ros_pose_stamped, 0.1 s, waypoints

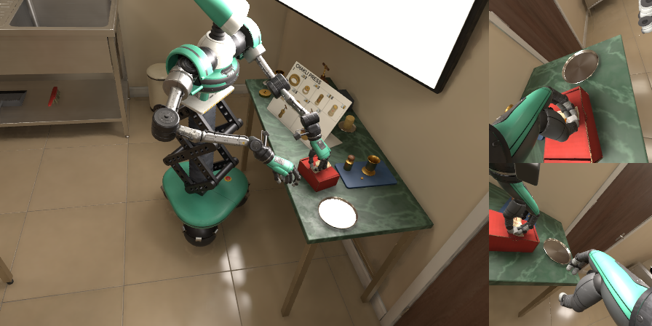R 578 -261 891, 25 7 -96, 93 25 26, 46, tips 15 16 124, 23 78 125, 6 77 125, -10 40 66, -21 39 59. L 624 -54 838, -6 2 -100, -97 22 7, 7, tips 17 -35 123, 23 -56 123, 6 -59 123, -10 -41 64, -21 -39 58. Base. Camera 872 -1254 1920, -32 65 -68, 85 52 10
right_pose: {position: {x: 0.5776, y: -0.2613, z: 0.8905}, orientation: {x: 0.603, y: 0.786, z: 0.106, w: 0.080}}
right_gripper: {position: 0.0462}
right_thumb: {thumb_x: 0.0151, thumb_y: 0.0161, thumb_z: 0.1241}
right_index: {index_x: 0.0233, index_y: 0.0778, index_z: 0.1250}
right_middle: {middle_x: 0.0063, middle_y: 0.0769, middle_z: 0.1251}
right_ring: {ring_x: -0.0099, ring_y: 0.0399, ring_z: 0.0663}
right_little: {little_x: -0.0211, little_y: 0.0389, little_z: 0.0595}
left_pose: {position: {x: 0.6236, y: -0.0539, z: 0.8380}, orientation: {x: 0.622, y: -0.782, z: -0.027, w: 0.019}}
left_gripper: {position: 0.0071}
left_thumb: {thumb_x: 0.0170, thumb_y: -0.0350, thumb_z: 0.1233}
left_index: {index_x: 0.0228, index_y: -0.0557, index_z: 0.1234}
left_middle: {middle_x: 0.0063, middle_y: -0.0585, middle_z: 0.1234}
left_ring: {ring_x: -0.0096, ring_y: -0.0406, ring_z: 0.0640}
left_little: {little_x: -0.0209, little_y: -0.0392, little_z: 0.0575}
base: {forward: 0.0000, left: 0.0000, turn_left: 0.000}

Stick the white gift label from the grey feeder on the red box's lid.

right_pose: {position: {x: 0.5774, y: -0.2601, z: 0.8904}, orientation: {x: 0.603, y: 0.787, z: 0.105, w: 0.080}}
right_gripper: {position: 0.0463}
right_thumb: {thumb_x: 0.0152, thumb_y: 0.0161, thumb_z: 0.1240}
right_middle: {middle_x: 0.0065, middle_y: 0.0761, middle_z: 0.1253}
right_ring: {ring_x: -0.0099, ring_y: 0.0399, ring_z: 0.0665}
right_little: {little_x: -0.0207, little_y: 0.0390, little_z: 0.0592}
left_pose: {position: {x: 0.6150, y: -0.0508, z: 0.8323}, orientation: {x: 0.623, y: -0.781, z: -0.028, w: 0.021}}
left_gripper: {position: 0.0266}
left_thumb: {thumb_x: 0.0148, thumb_y: -0.0262, thumb_z: 0.1241}
left_index: {index_x: 0.0236, index_y: -0.0674, index_z: 0.1254}
left_middle: {middle_x: 0.0063, middle_y: -0.0673, middle_z: 0.1250}
left_ring: {ring_x: -0.0096, ring_y: -0.0401, ring_z: 0.0656}
left_little: {little_x: -0.0209, little_y: -0.0392, little_z: 0.0591}
base: {forward: -0.0003, left: 0.0000, turn_left: 0.001}
